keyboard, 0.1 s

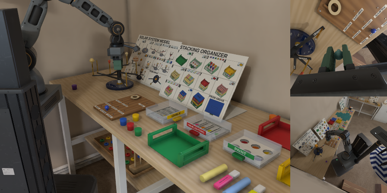R -143 340 1276, 0 100 0, -10 0 -100, 20. Base. Camera 1285, -1 37 93, 100 2 0

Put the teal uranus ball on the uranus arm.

> d8 r1 w13 x5
